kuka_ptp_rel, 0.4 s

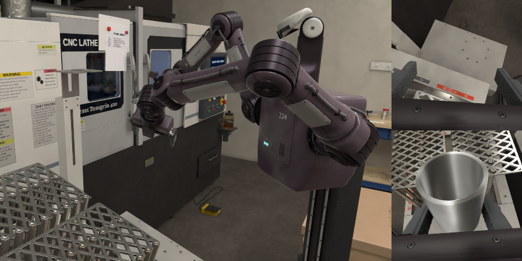R joints 161 13 121 112 70 22 -65, 471 -416 1375, 65 41 -64, 67 -71 23, 62. L joints 126 10 -120 89 -7 42 -97, 458 -188 1361, -19 -71 -68, -85 47 -25, 110. Torso joints 945. Camera 676 844 1656, -32 -92 -25, -95 32 4

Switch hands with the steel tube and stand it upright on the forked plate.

R: PTP_REL {A1 0.26, A2 -5.28, A3 -3.18, A4 -5.80, A5 -0.18, A6 -6.86, A7 20.02}
R: GRIP(51.8)
L: PTP_REL {A1 0.21, A2 0.61, A3 -0.15, A4 0.54, A5 0.03, A6 0.04, A7 -0.18}
